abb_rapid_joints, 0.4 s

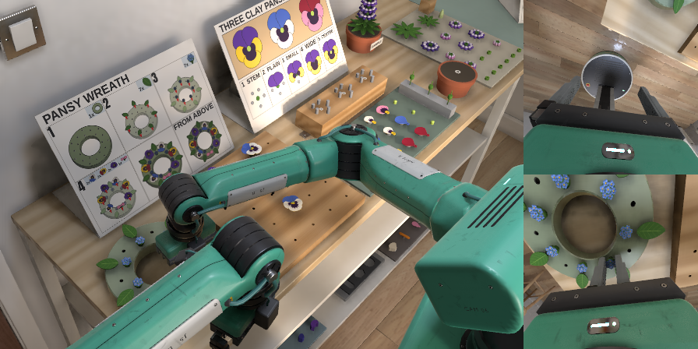R joints 67 31 -73 98 -109 96 -100, 588 -124 51, 0 0 -100, -30 -95 -1, 17. L joints 93 21 -78 128 -80 99 -72, 359 22 232, -1 0 -100, 0 -100 0, 110. Torso joints 580. Base. Camera 144 382 1019, 34 -60 -72, -85 -53 4
T_ROB_R: MoveAbsJ [66.8,31.5,-73.3,97.8,-109.3,96.0,-100.0], vmax, fine, tool0;
T_ROB_R: g_MoveTo 17.3;
T_ROB_L: MoveAbsJ [92.6,21.0,-77.8,128.0,-79.7,98.8,-72.0], vmax, fine, tool0;
T_ROB_L: g_MoveTo 110.0;
Set_torso [580.1];
Set_base [0.0,0.0,0.0];

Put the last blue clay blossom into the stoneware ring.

T_ROB_R: MoveAbsJ [66.1,31.4,-73.7,97.3,-109.9,95.2,-100.4], vmax, fine, tool0;
T_ROB_R: g_MoveTo 0.4;
